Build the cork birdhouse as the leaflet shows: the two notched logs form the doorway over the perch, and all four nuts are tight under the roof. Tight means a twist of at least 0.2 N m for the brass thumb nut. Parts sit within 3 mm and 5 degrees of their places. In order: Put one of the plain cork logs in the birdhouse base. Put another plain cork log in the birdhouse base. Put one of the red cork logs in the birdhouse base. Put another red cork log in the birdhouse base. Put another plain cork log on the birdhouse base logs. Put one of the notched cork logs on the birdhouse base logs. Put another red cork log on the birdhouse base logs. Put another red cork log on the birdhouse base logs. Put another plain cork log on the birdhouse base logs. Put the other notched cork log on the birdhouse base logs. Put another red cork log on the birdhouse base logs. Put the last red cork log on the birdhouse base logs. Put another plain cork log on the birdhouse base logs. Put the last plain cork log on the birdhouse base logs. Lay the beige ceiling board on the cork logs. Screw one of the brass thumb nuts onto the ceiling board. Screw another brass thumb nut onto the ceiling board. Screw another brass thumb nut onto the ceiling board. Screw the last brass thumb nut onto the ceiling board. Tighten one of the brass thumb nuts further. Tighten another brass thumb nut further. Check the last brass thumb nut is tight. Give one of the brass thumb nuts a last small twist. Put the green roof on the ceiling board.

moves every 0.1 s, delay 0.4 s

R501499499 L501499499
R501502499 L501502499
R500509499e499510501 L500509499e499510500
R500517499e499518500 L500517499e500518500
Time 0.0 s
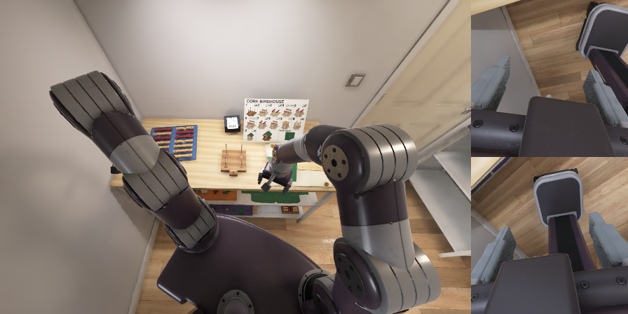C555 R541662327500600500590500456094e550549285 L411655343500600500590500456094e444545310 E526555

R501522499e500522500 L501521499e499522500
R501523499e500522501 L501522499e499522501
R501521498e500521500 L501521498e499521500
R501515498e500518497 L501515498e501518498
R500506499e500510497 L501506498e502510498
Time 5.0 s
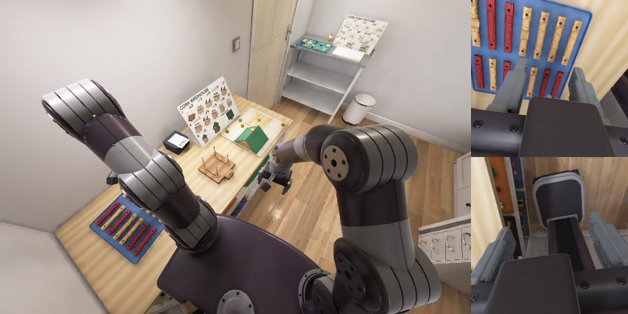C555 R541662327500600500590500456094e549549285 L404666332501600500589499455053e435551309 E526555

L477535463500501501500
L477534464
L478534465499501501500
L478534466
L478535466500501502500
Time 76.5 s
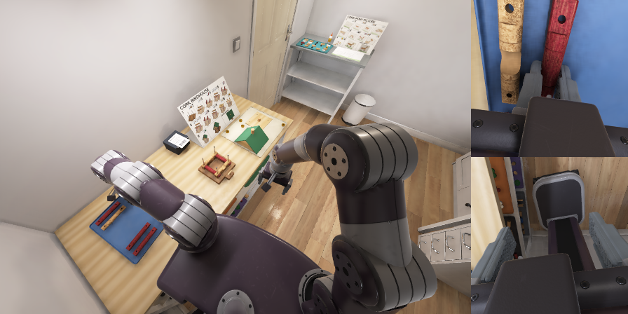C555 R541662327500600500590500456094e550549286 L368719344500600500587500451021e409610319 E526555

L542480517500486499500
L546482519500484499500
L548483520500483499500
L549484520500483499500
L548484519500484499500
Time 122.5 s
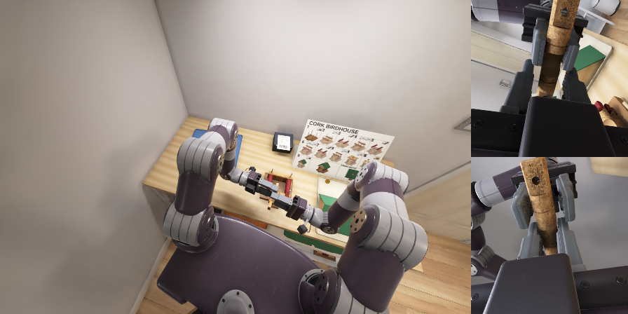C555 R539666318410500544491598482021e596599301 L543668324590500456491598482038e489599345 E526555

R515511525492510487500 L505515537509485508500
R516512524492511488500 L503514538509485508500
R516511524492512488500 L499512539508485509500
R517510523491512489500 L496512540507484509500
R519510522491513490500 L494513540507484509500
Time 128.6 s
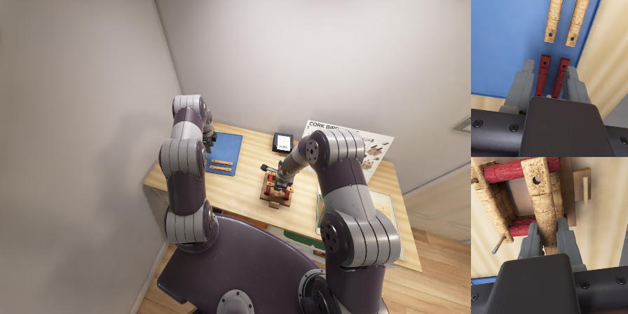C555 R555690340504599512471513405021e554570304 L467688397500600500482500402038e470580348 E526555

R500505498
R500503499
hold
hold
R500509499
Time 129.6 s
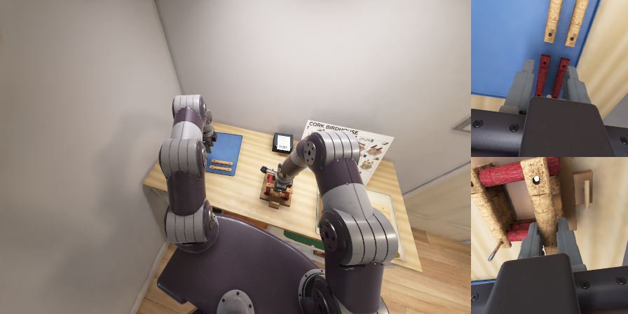C555 R555697340504599512471513405021e554576307 L467688397500600500482501402038e470580348 E526555

R500505499500500500509
hold
hold
R500495498
R501478497
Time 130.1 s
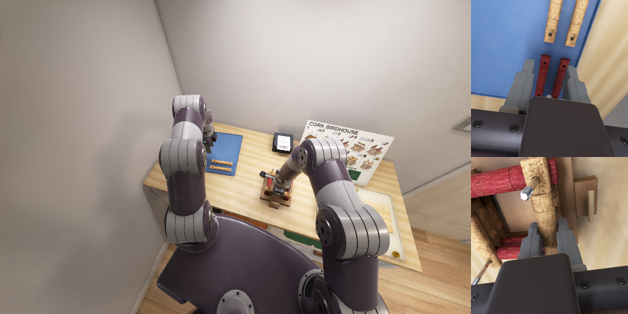C555 R555705340504599512471513405035e554583309 L467688397500600500482500402038e470580348 E526555

R502462496 L498500498500500500490
R506459493500498500500 L484510495
R513463489499497500500 L469520492
R523472483498495499500 L462525491
R532481479498492499500 L461526491
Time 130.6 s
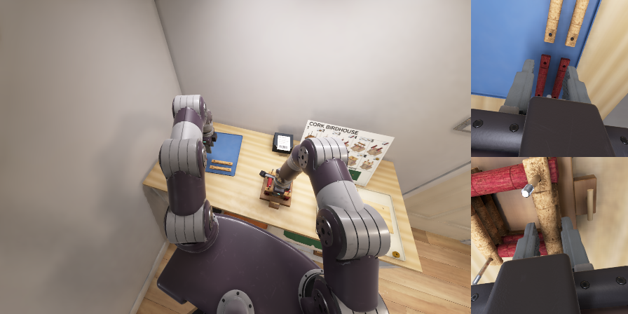C555 R555699340504599512471513405030e555575306 L467688397500600500482500402038e470581348 E526555

R539486475498491500500 L461525491
R543488472497491500500 L463523491
R543489469497490499500 L470521493
R542490469497489499500 L478520495500501501500
R543489469497487499500 L487517497
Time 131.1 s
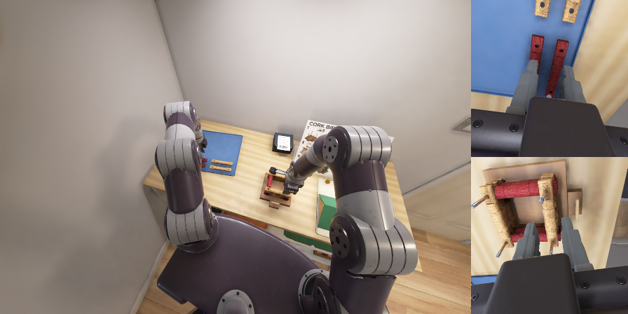C555 R567683332503599511481512402030e565561298 L449700394501600500482500402028e457591349 E526555

R545487470497484499500 L495513499501500501500
R546488471497481499500 L499506499
R547489471497478499500 L500501498
R546488471497475498500
R543488472497473498500
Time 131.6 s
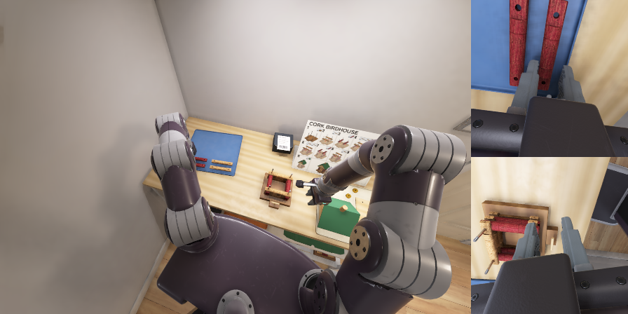C555 R588678318502600508500508400030e578556290 L437711391501600499481499402028e451599350 E526555

R542488473497472499500
R542488473497472499500
R543489472497472499500
R541490473498474499500
R526494482498483500500
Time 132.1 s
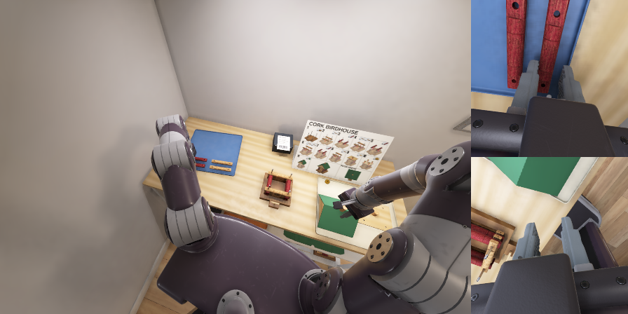C555 R614671302500600504548503412030e594551275 L436713391500600500481500402028e450601350 E526555

R509498493
hold
hold
R500499499500500499500
R500499498
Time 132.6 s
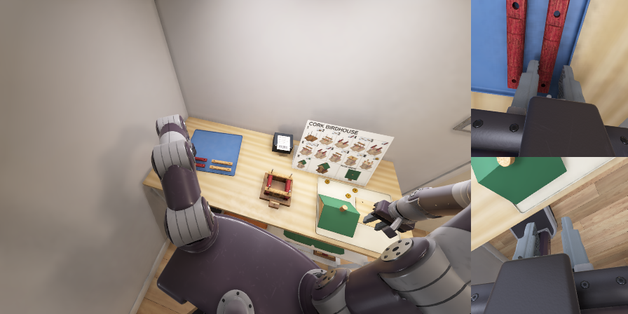C555 R632667291499600500579501439030e601551268 L436713392500600500481500402028e450601350 E526555

L500502500
L500509501
L500513500
L501513500
L500510500
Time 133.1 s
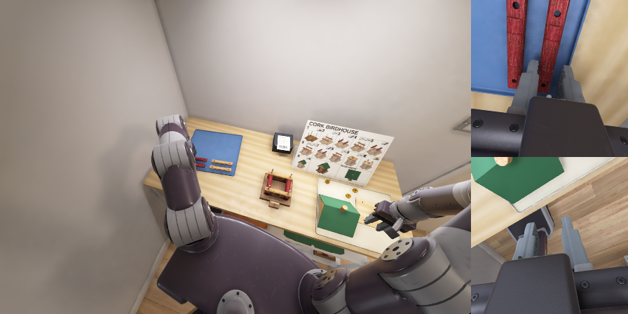C555 R632667290500600500579500439030e601551268 L436713392500600500481500402028e450602350 E526555

L500506499
hold
hold
L500499499500500500491
L500499499
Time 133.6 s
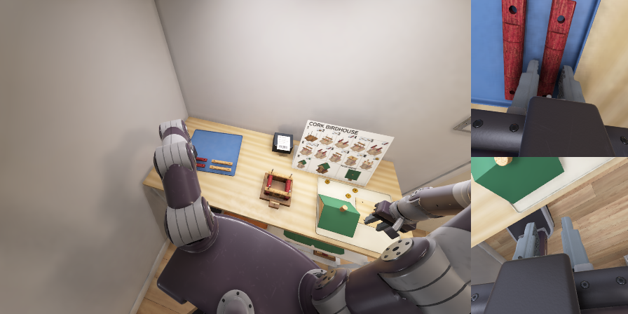C555 R632667290500600500579500439030e601551268 L436720392500600500481500402028e450608351 E526555

hold
L500499499500500500497
L501497499
L501487498
L504477497501498500500
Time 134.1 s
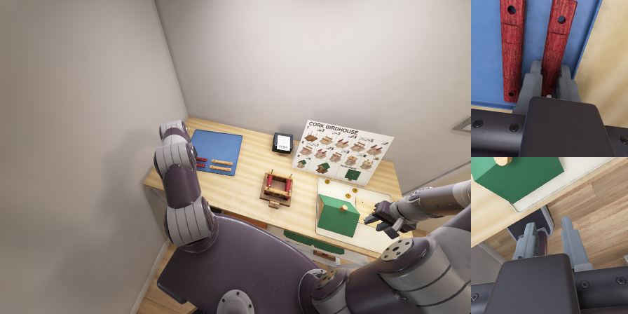C555 R632667290500600500579500439030e601551268 L436720392500600500481500402021e450608351 E526555

L519475492500493500500
L537478487500489500500
L547482485500487500500
L549485484499485500500
L550485481499485499500
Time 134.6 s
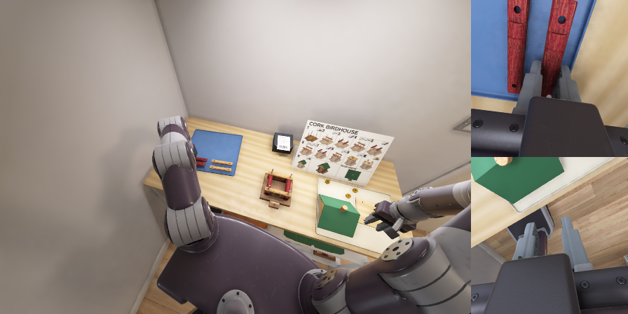C555 R632666290500600500579500439030e601551268 L440712391500600500486500401021e453599350 E526555

L551484479499485499500
L549485479499485499500
L546487481500485499500
L547487482500485499500
L549486483499485499500
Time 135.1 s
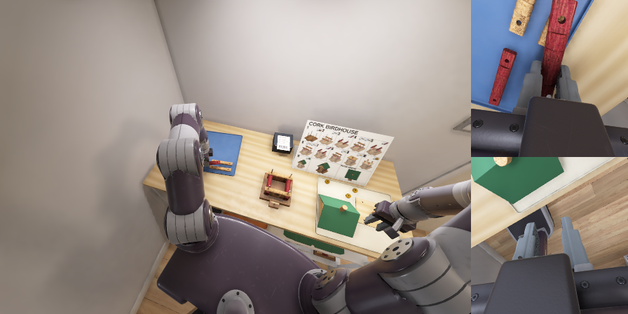C555 R632667290500600500579500439030e600551268 L467703382499600501514501401021e469585347 E526555

L549486482499485499500
L549486481499485499500
L549487481499485499500
L550489481499485499500
L551489481500485499500
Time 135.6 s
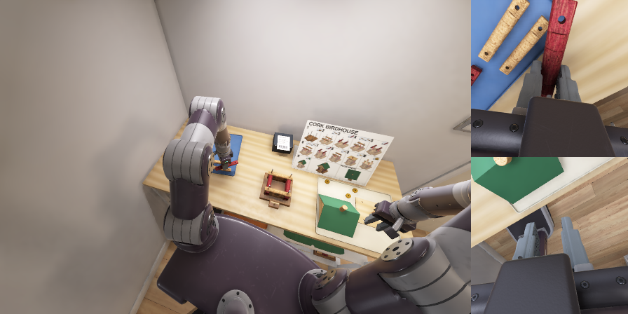C555 R632667290500600500579500439030e600551268 L493696372499600501542501409021e487576341 E526555

L551489480500485499500
L550489481499485499500
L549490483499484499500
L549491482499484499500
L550492481499485499500
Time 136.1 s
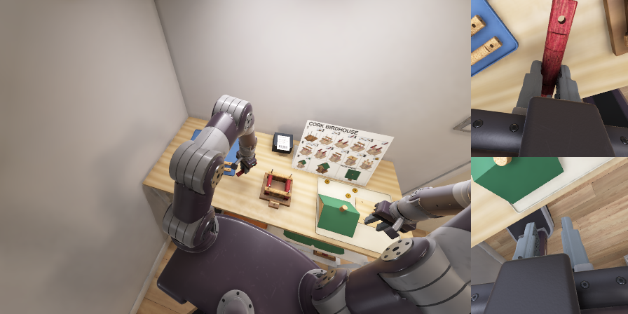C555 R632667290500600500579500439030e600551268 L521690362499600501566501425021e504572332 E526555

L551494481500485499500
L552495480500484499500
L550498480500485499500
L544501482500486499500
L535503486499489499500
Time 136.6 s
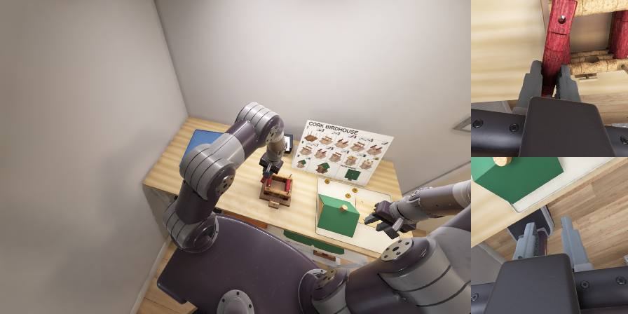C555 R632667290500600500579500439030e600551268 L548685353499600500585501448021e518572323 E526555

L524505490499492498500
L512508495
L503509499500499499500
L500506500
hold
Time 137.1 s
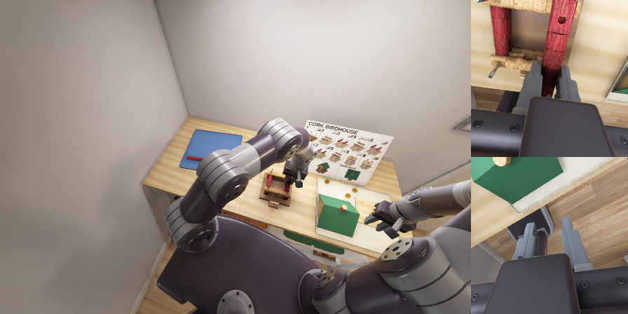C555 R631667291500600500579500439030e600551268 L570686345499600500595501470021e529579318 E526555

L499500499
hold
hold
hold
L498498500
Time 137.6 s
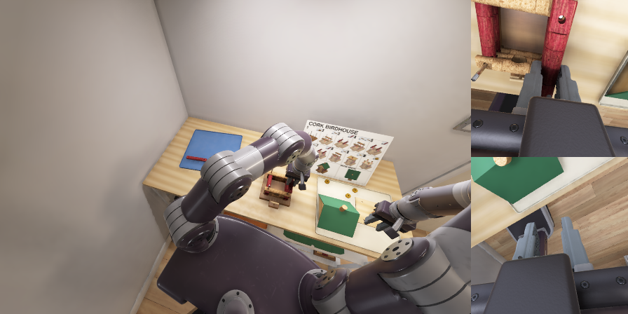C555 R632667290500600500579500439030e600551268 L571689344499600500596500471021e531582318 E526555

L498498501
hold
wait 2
L499500499500499500500
L499501499
L499502500
